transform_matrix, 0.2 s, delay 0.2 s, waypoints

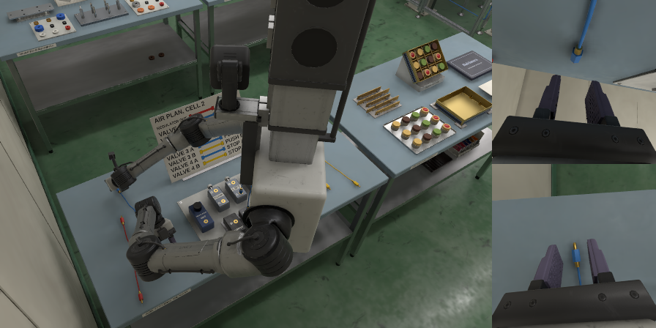R 652 -285 63, 45 -45 -77, -71 -71 0, 38. L 374 -1 61, -45 46 -77, -72 -69 0, 38. Base. Camera 88 733 1422, 2 -66 -76, -100 -8 4
right matrix: 0.544 -0.708 0.451 0.652 -0.544 -0.706 -0.453 -0.285 0.639 0.001 -0.769 0.063; gripper: 0.038
left matrix: 0.531 -0.721 -0.446 0.374 -0.551 -0.693 0.464 -0.001 -0.644 0.000 -0.765 0.061; gripper: 0.038
base: 0.000 0.000 0.000

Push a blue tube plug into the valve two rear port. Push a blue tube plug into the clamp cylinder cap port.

right matrix: 0.545 -0.708 0.450 0.654 -0.545 -0.707 -0.451 -0.284 0.637 0.000 -0.771 0.024; gripper: 0.030
left matrix: 0.534 -0.721 -0.441 0.378 -0.554 -0.693 0.462 -0.001 -0.639 -0.003 -0.769 0.024; gripper: 0.030
